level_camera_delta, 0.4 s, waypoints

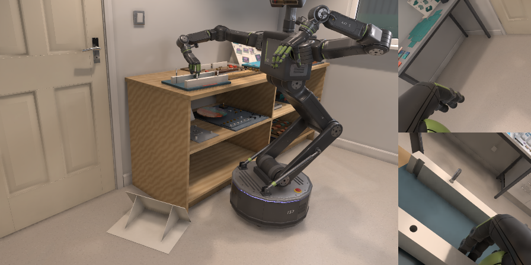R -16 382 1936, 0 100 1, 67 1 -74, 17, tips 14 30 124, 22 62 125, 3 62 125, -9 41 58, -20 38 54. L 365 197 1279, 0 100 0, 96 0 29, 96, tips 15 12 123, 21 -106 124, 4 -106 125, -13 -107 122, -28 -104 102. Base. Camera 1254, 1 37 93, 100 -3 0

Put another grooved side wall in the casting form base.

R500450500500500500485t506541480i499479492m502480490r500500499l501500500 L500500501501500500500 B500500500
